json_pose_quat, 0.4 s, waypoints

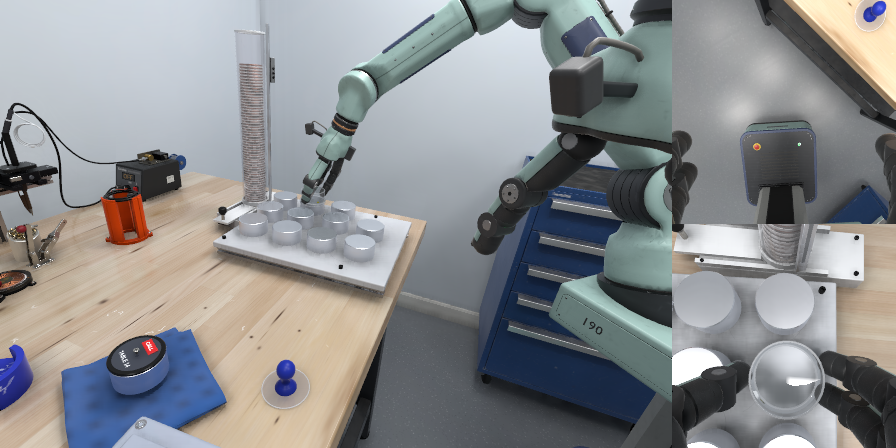R 504 -727 973, 27 -26 -93, -69 -73 0, 56, tips 0 -39 177, 15 39 178, -15 39 178. L 529 -60 1130, 0 0 -100, 0 -100 0, 152, tips 0 92 177, 15 -91 178, -15 -91 178. Camera 793 65 1273, -37 -83 -42, -92 38 7
{"right": {"position": [0.504, -0.727, 0.973], "rotation": [0.071, 0.912, -0.364, 0.176], "gripper": 0.056, "thumb": [0.000, -0.039, 0.177], "index": [0.015, 0.039, 0.178], "middle": [-0.015, 0.039, 0.178]}, "left": {"position": [0.529, -0.060, 1.130], "rotation": [0.000, -1.000, 0.000, 0.000], "gripper": 0.152, "thumb": [0.000, 0.092, 0.177], "index": [0.015, -0.091, 0.178], "middle": [-0.015, -0.091, 0.178]}}

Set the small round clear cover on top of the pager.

{"right": {"position": [0.505, -0.726, 0.988], "gripper": 0.039, "thumb": [0.000, -0.027, 0.174], "index": [0.015, 0.029, 0.176], "middle": [-0.015, 0.030, 0.176]}}
